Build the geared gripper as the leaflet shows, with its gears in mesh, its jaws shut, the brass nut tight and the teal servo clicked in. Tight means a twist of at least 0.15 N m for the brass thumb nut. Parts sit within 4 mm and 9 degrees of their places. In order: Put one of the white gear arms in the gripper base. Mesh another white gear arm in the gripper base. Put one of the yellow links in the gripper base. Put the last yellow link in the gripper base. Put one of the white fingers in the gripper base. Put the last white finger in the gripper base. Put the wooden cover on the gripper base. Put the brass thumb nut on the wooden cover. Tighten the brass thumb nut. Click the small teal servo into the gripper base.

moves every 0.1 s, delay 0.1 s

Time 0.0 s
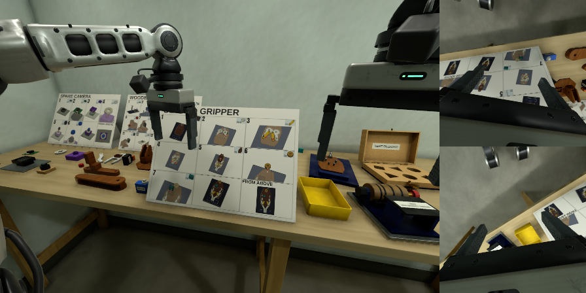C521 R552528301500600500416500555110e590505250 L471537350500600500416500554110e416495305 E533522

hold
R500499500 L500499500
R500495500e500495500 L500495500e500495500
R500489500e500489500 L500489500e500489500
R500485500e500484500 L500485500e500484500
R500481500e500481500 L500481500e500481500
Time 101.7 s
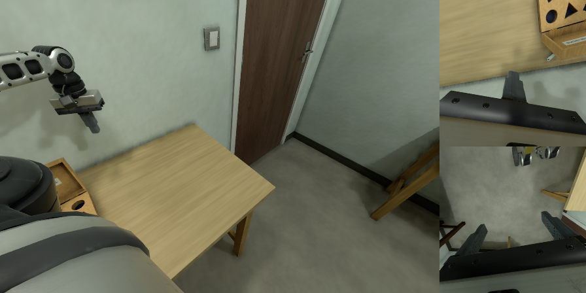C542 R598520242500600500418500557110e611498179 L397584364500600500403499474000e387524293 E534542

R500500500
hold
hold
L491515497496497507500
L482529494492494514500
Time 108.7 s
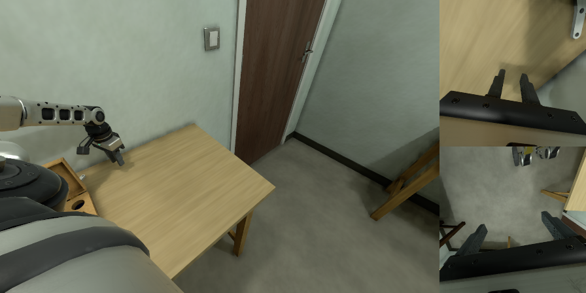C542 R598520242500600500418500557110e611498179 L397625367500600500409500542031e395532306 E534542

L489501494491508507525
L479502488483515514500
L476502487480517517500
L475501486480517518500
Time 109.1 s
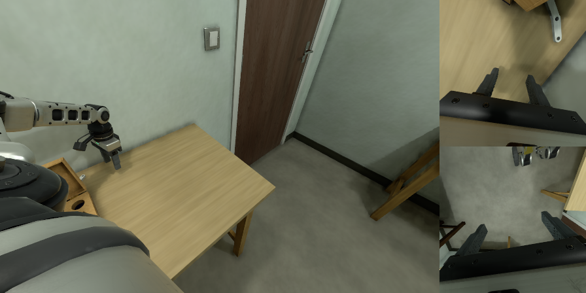C542 R598520242500600500418500557110e611498179 L391626364485598485417496555056e397534309 E534542

L475499487480518518500
L474499488480518518500
L475499488481517518500
L476499489482516516500e515511511
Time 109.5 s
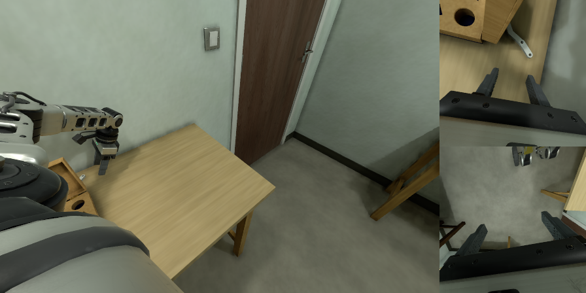C542 R598520242500600500418500557110e611498179 L380625358454582466436496576056e403541315 E534542

L481501491489510510500
L487503494496503504500
L493503496
L498501499
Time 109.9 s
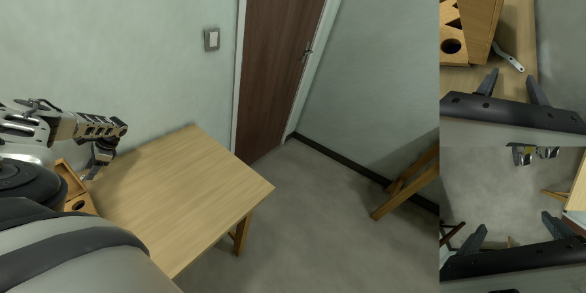C542 R598521242500600500418500557110e611499179 L373627354440570461445500584056e407545318 E534542

hold
hold
L494505496
L487509493
L485510492
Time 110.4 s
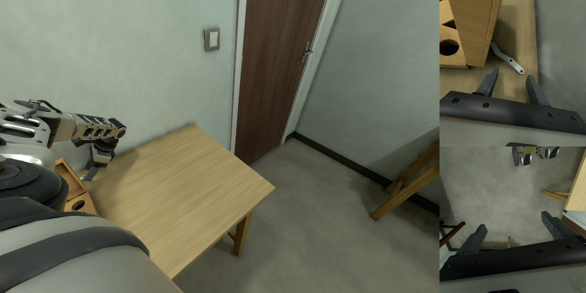C542 R598520242500600500418500557110e611499179 L371628353440570461445500584056e407546317 E534542

L487509493
L490507495501501500500
L493505497
L496503498
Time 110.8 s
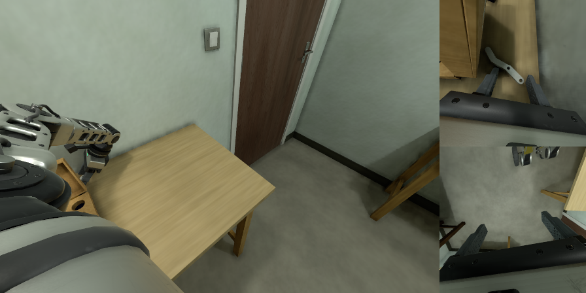C542 R598520242500600500418500557110e611499179 L366632350440571462446499584056e406547316 E534542

hold
L500501500500500500495
hold
L500501500500500500495
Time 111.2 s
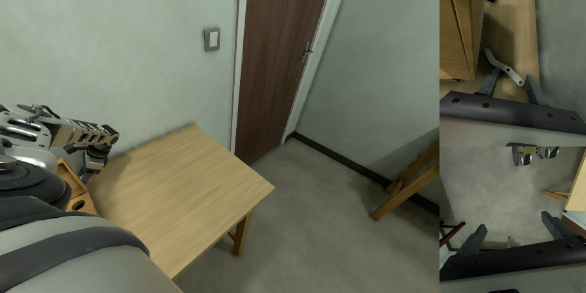C542 R598520242500600500418500557110e611499179 L365632350440571462446499584051e406547316 E534542

hold
L499501501500500500495
hold
L499501500500500500495
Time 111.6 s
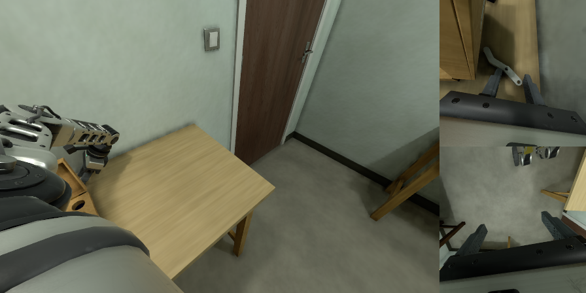C542 R598520242500600500418500557110e611499179 L365632350440570462446500584043e406548316 E534542

hold
L500501500500500500495
hold
L499501500500500500495
